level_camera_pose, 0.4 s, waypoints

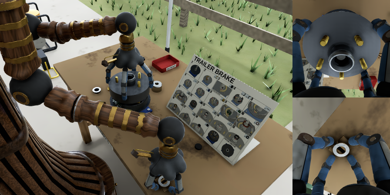R 72 775 410, 0 100 -1, 81 1 59, 58, tips 0 -39 179, 39 0 179, 0 38 179, -39 0 179. L -74 626 811, 0 100 0, -99 1 16, 182, tips 0 102 180, 100 0 180, 0 -99 179, -100 1 179. Base. Camera 797, 0 66 75, 100 0 0
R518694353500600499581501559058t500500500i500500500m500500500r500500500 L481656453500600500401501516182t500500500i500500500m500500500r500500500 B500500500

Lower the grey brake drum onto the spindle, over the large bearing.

R518694352i499500500 L481657453501600500401501516167t500471504i457499503m500544502r545500502
